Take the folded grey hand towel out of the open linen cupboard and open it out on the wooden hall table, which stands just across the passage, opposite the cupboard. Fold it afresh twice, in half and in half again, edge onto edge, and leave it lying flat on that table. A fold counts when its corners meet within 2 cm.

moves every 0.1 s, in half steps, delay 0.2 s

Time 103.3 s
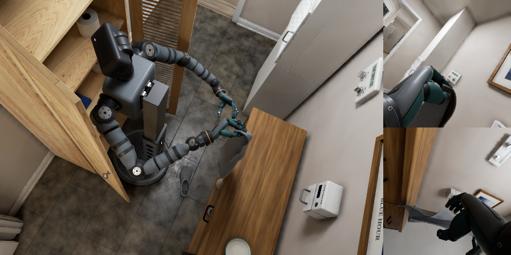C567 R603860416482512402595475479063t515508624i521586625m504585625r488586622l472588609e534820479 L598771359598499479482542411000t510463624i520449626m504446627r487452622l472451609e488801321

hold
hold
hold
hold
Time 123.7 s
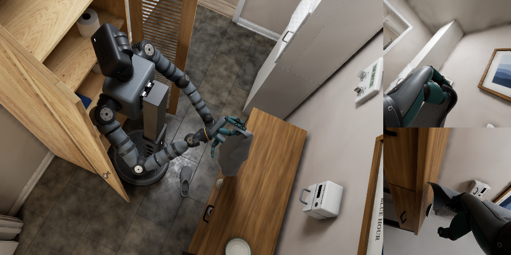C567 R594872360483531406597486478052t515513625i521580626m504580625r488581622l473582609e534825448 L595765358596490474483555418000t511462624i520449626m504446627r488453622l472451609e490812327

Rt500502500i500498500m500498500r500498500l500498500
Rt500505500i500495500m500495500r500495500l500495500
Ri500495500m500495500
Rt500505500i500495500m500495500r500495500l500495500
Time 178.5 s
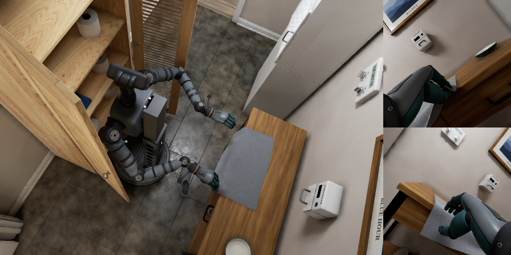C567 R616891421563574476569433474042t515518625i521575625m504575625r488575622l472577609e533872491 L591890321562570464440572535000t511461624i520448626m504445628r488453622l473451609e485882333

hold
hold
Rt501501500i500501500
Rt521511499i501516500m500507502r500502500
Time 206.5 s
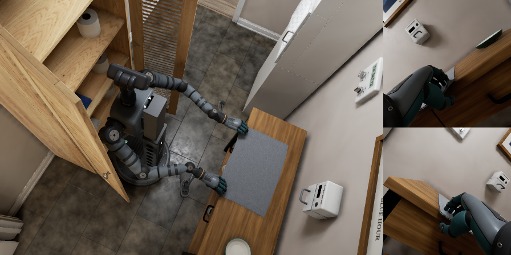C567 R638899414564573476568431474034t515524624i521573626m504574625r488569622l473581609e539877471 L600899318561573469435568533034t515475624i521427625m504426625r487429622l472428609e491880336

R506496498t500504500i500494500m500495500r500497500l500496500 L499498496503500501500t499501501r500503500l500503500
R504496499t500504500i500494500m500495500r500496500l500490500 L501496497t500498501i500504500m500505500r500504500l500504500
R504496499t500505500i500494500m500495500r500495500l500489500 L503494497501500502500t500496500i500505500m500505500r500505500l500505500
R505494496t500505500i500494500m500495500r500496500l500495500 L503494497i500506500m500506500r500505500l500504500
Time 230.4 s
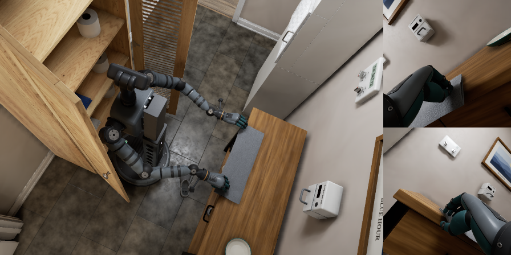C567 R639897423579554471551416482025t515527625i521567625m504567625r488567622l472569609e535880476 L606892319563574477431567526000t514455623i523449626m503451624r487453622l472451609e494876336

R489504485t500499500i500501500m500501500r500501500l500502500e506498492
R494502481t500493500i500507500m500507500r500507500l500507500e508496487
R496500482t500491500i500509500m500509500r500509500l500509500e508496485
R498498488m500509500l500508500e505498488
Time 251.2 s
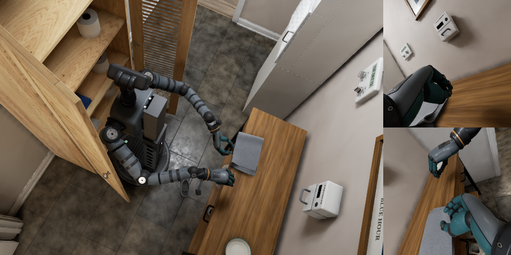C567 R614875376590535475468517407021t516530624i521565625m504566625r487565621l472567609e542874466 L608868322569570484428569496000t514458623i522448625m504450625r487449622l472448609e492863325

R521492539447468536500m500496501r500495500l501494500e495502516
R521494539447466536500t499500501i500497500m500496500r500495500l500494500e494508508
R523496539448464534500t499502501i500496500m500495500r500496500e491516499
R524498536449460531500m500495500r500497500l500498500e489524485 Li500503500
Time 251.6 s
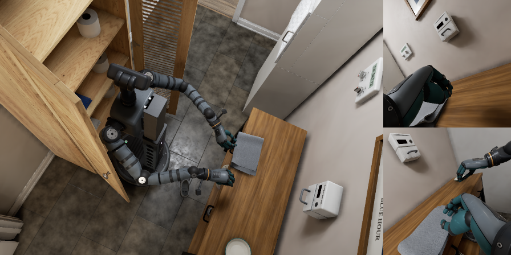C567 R619874385583551479493473404016t515532624i521563625m504563625r487560621l473561610e541874470 L608868322569570484428569496000t515458623i522448625m504450625r487449622l472448609e492863325

R528500535449458529500t500504500i500496500m500495500e487528473
R530500534448458527500t500505500i500496500m500495500r500496500l500497500e490524463
R535504535450456527500t500505500i500496500m500495500r500495500l500494500e496514463 Li499503499
R538504534450456529500t500505500i500496500m500495500r500495500e505498465
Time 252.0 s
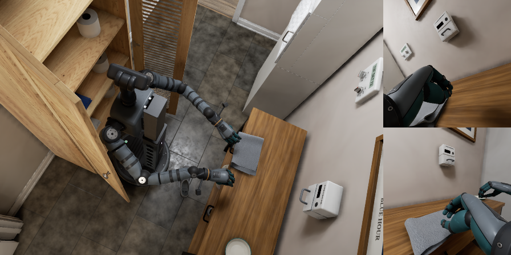C567 R625874393576563481530441425008t515535625i521558625m504557625r487557621l472558609e538880466 L608868322569570484428569496000t515458623i522449626m504450625r487449622l472448609e492863325

R540504531448456527500t500505500i500496500m500495500e514488464
R536506528451458524500t500505500i500496500e514482466
R520504517471474516500t500502500i500499500m500499500
R504500507t501508497i500496499m500498499
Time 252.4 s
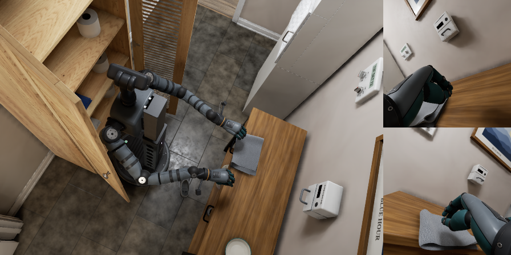C567 R634876400568571479563430466000t515541625i521554625m504551625r487552622l472553610e540878459 L608869322569570484428569496000t514458623i521449626m504450625r487449622l472448609e492863325

R499500503498500501500t501514494i500493497m501496498
Rt502518492i499490496m501495497
Rt501508497i499495498m500498499
Rt501502500i500498500m500499500
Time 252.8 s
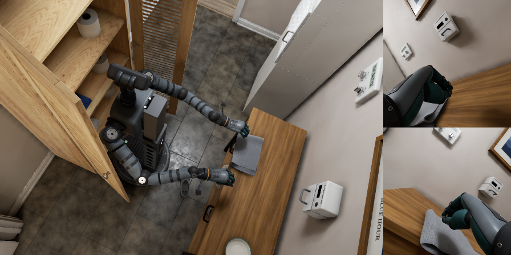C567 R636876402566572477568431477000t515544624i521553625m504550625r487551621l472553609e540877458 L608868322569570484428569496000t514458623i521449626m504450625r487449622l472448609e492863325

Rt500501499i500498499
R497498499t500502499
hold
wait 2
Rt503504499i501503501m499500500
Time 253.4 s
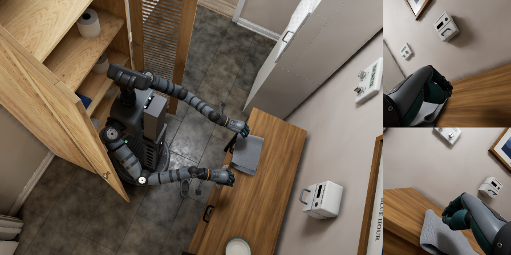C567 R636876401566572477568431477000t515543624i521554625m504550625r487551621l472553609e540877458 L608868322569570484428569496000t514458623i521449626m504450625r487449622l472448609e492863325

Rt523512495i502526503m499516505r500506502l500501500
Rt541525484i504560495m498551506r497528506l496510502 Li500502499
Rt544537470i505578477m500579494r495566497l486535498
Rt525544461i503563470m501580478r496577482l485555487
Rt505539463m502556470r499560475l490556477
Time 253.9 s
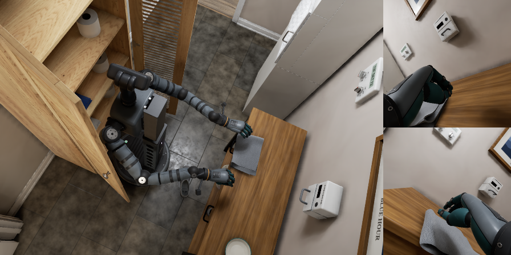C567 R636876401566572477568431477030t560571604i526622616m502612629r483596626l464573611e540877458 L608868322569570484428569496000t515458623i522449626m504450625r487449622l472448609e492863325

Rt493525477m501526481r500533477l498534481
Rt493510491i500505495m501510490l500516486
Rt494503500m500504496r500507493l503506494
R501514504502500506500t497501500l502505495
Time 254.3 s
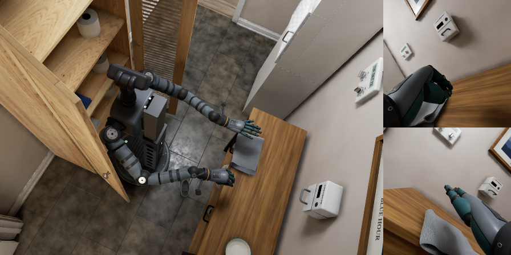C567 R636876401566572477568431477029t559603575i526642598m504651605r482642601l458618590e540877458 L608868322569570484428569496000t515458623i522449626m504450625r487449622l472448609e492863325

R506540511507504517500i500501499e516474516
R509558516510506524500t499501499i501501498e524458524
R514558518509504527500e522460510
R514552512509504529500
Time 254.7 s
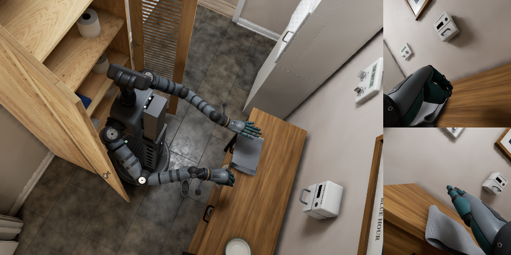C567 R637884403557580480575440472030t556604575i526644596m504654602r483645598l460623585e543873461 L608868322569570484428569496000t515458623i522449626m504450625r487449622l472448609e492863325

R513548508511506528500i500501498
R516542505510508524500i500501498
R522532503509508520500i500502497e512468448
R516522499506506517500i500502497e506476441
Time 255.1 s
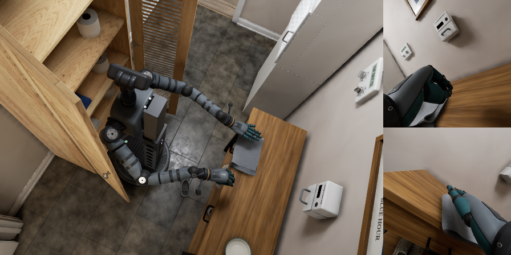C567 R641896406539591485584459465029t556604574i527642599m504654602r483645598l460623585e547865458 L608868322569570484428569496000t515458623i522449626m504450625r487449622l472448609e492863325

R501512497e502490466
Re501498489
hold
hold
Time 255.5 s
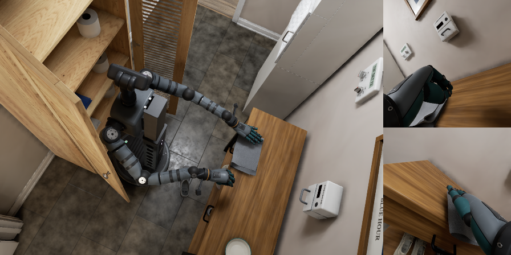C567 R643899405531594486586466461028t556604574i526641600m504654602r483645598l460623585e547863451 L608868322569570484428569496000t515458623i522449626m504450625r487449622l472448609e492863325

hold
hold
Li499503499
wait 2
R494504494500502500500 Li500503499
R491512486
R491514484
R491514484
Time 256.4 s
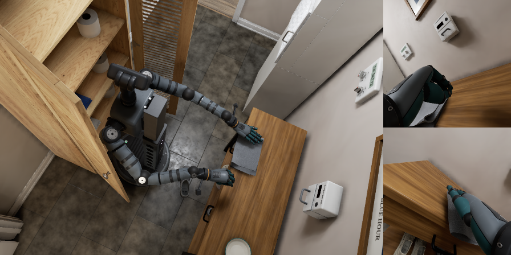C567 R643900404531594486585466461028t556604574i526641600m504654602r483645598l460623585e547863450 L608868322569570484428569496000t514458623i521449626m504450625r487449622l472448609e492863325

R491514484
R491512484
R489510487i500503496
R489506485i500503495
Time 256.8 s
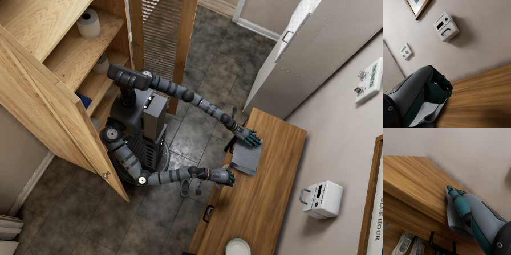C567 R642904400531594486585466461029t556604574i527641600m504654602r483645598l460623585e547864447 L608868322569570484428569496000t514458623i522449626m504450625r487449622l472448609e492863325

R490506489i500504495
R492506494i500504494
R493504498i499503495
Ri499503494r499499500
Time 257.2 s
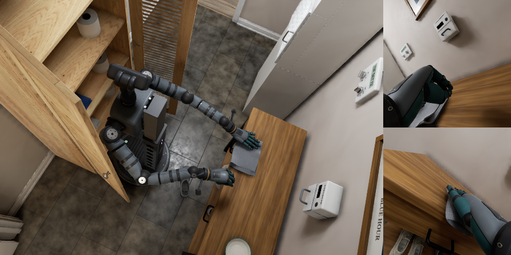C567 R641905398531594486585465461030t556604574i527644596m504654601r483645597l460623585e546864445 L608868322569570484428569496000t514458623i522449626m504450625r487449622l472448609e492863325

R494500500i499503494m500499501
Ri499503493
Ri499503493m501498501
Ri499502494r499499501
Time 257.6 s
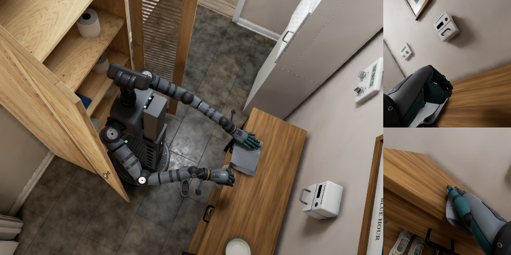C567 R641905398531594486585465461032t556604574i527647593m504654601r483645597l460623585e546864445 L608868322569570484428569496000t514458623i522449626m504450625r487449622l472448609e492863325

Ri500501497
Ri500496506
Ri500495509m500498502r499499502
R487500504500498500500
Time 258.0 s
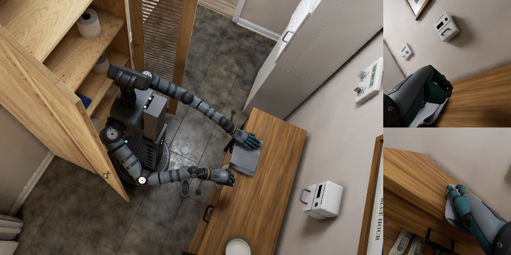C567 R641906397531594486585466461032t556604574i526649587m505654601r482645597l460623585e546864445 L608868322569570484428569496000t514458623i522449626m504450625r487449622l472448609e492863325

R477500506500496500500i500498504m499498502
R469500508500494500500i500498503m499498503
R466500507501494502500i500498503
R471500507503494501500i501497503
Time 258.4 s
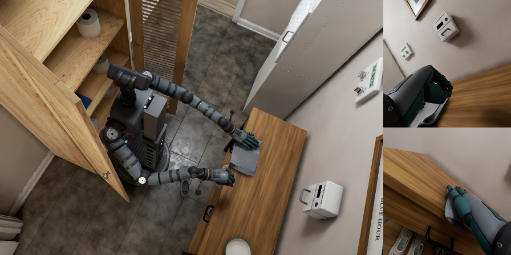C567 R637905398532594486586465463030t556604574i526645595m505653602r482645597l460623585e545868450 L608868322569570484428569496000t514458623i522449626m504450625r487449622l472448609e492863325

R477500506503494501500m499499502 Lt501496500i499503499
R482494504i501498502r500499501
R489482504500500500500
R490468503499500496500i500499502m500499501r501499501 Lt500497499
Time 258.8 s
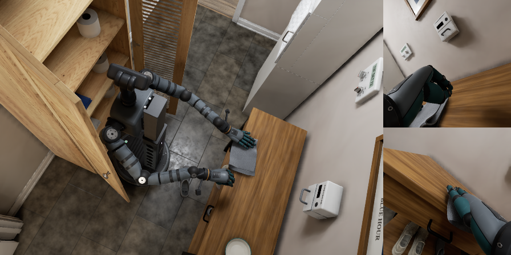C567 R633905399532594488588466466029t556604574i527643597m504653602r482645597l460623585e544871453 L608868322569570484428569496000t515458624i522449626m504450625r487449622l472448609e492863325

R487456504496498489500m500500499r501500500
R482456510492498482500i499501499m501501498r501501499
R476460518489496474500r500501499 Li500503499
R461458528490496470500e482520561
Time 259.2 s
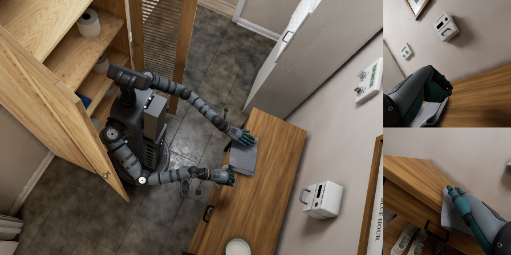C567 R631898400538592486586460468028t556604574i527642599m504652603r482644599l460623585e543872459 L608868322569570484428569496000t514457624i521448626m504450625r487449622l472448609e492863325

R445458532489496468500e477516573
R442468534489498468500e472514570
R447480530490500470500e473510559
R466490517494500481500e484502535 Lt500498499
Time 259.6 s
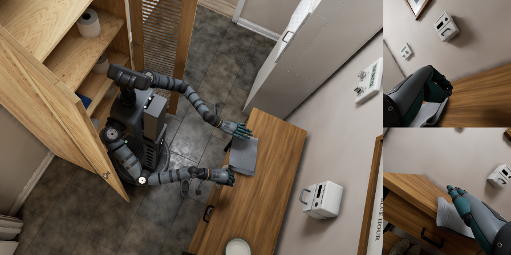C567 R621888407561577479573436475029t556604574i526643597m505653602r482645598l460623585e538877474 L608868322569570484428569496000t514457624i522448626m504450625r487449622l472448609e492863325

hold
R498500501
hold
hold
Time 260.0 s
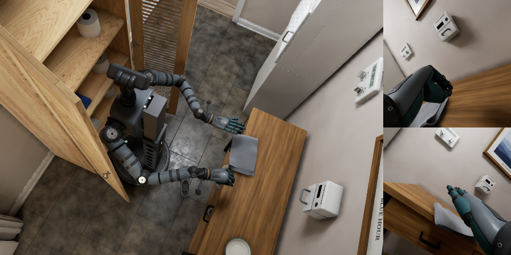C567 R617886409567571477567429477029t556604574i526643597m505653602r482645598l460623585e536877479 L608868322569570484428569496000t514458624i522448626m504450625r487449622l472448609e492863325

Rt509494503i499496504m500499502
Rt522471518i498488513m500489511r501495505l501499501
Rt517441536i496473522m499480516r503484514l503495506
Rt487416546i496470521m499464519r504477517l506491510
Rt441408533i497479513m499468513r504474516l510485514
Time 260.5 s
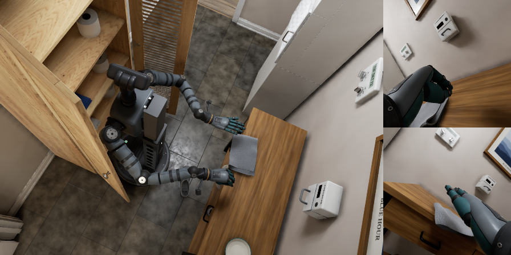C567 R617886409567571477567429477043t575580590i525632609m505643612r483639603l461622587e536877479 L608868322569570484428569496000t514458624i522448626m504450625r487449622l472448609e492863325

Rt446437517i498487506m500478507r502482510l508489510
Rt461466501m500488503r501487506
Rt487488497m500493501r501491504l502495503
R497500499499500498500t493498499i500497501m500493500r500491502l501496503
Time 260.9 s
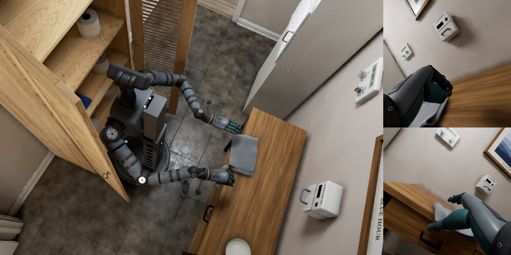C567 R617886409567571477567429477096t524495625i521607624m504612625r487615619l470608600e536877479 L608868322569570484428569496000t514458624i522448626m504450625r487449622l472448609e492863325

R498508494497498490500l501498501e498512488 L495498504502500499500
R498516488493494479500t498504501m500498500r500497500l501498501e494520481 L494496508
R502526487491494473500t500504501i500498501r500496500e492524475 L492494513504500501500
R508530487491496473500t500508502i500495501m500498500r500494500l500497502e493524471 L489492518506500500500
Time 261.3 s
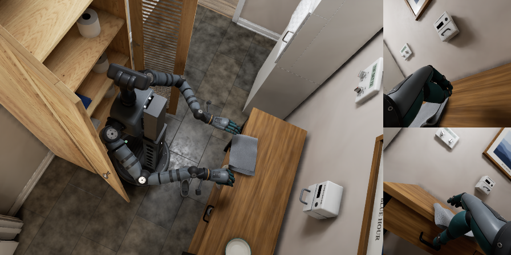C567 R617887408571567477564426479096t515491624i521604625m504604625r487604622l472602603e535879478 L608868322569570484428570496000t514458624i522448626m504450625r487449622l472448609e492863325

R515532487493496473500t500504500i500494500m500495500r500496500l500501500e492526463 L487490525508498499500
R517530486493496473500t500504500i500498500r500495500l500499501 L486488528511498501500
R522526484494496477500m500495500r500496500l500497502 L486488528511500501500
R527522485496496480500t500503499i500498499m500495500r500495500l500496502 L486490528508500499500
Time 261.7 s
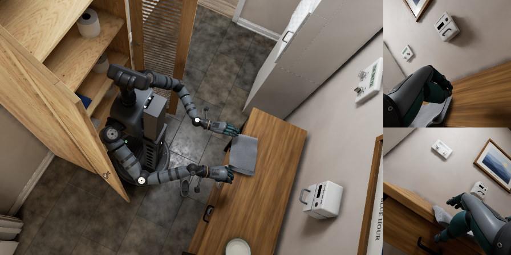C567 R620894405584550476548413486087t515497625i521597627m504601625r487599622l472600604e533885470 L606866327569571488428570499000t514458624i522448626m504450625r487449622l472448609e492864324

R527514485496496487500t500503500m500495500r500495500 L488490527508498499500
R525510488498496494500t500504500i500495500m500495500r500495500l500495502 L488490523506498500500
R520508491t500504500i500495500m500495500r500495500 L489492518506500500500
R515508495t500504500i500495500m500495500r500495500 L494496513
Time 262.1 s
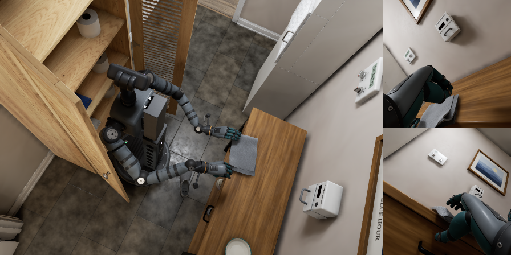C567 R627898401590538478537407491079t515501625i521595625m504594625r487593622l472596607e534885459 L603864334569572494428570503000t514458624i522448626m504450625r487449622l472448609e491865325

R510506499t500504500i500496500m500495500r500496500l500496501 L496498508
R506506500t500504500i500495500m500495500r500495500l500494501
R502502499499500498500t500504500i500495500m500495500r500496500
R502498499t500504500m500495500r500495500l500495500
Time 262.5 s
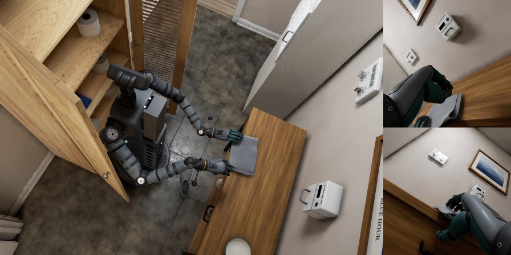C567 R630900401590538478537407491070t515505625i521590625m504589625r487588622l472590609e535884455 L603864335569572495428569505000t514458624i522448626m504450625r487449622l472448609e491866325

Rt500504500i500495500m500495500r500496500l500496500
R500496500t500504500i500495500m500495500r500495500l500495500
R500496500t500504500i500495500m500495500r500495500l500496500 Lt501497499
R500496500t500504500i500495500m500495500r500495500l500495500
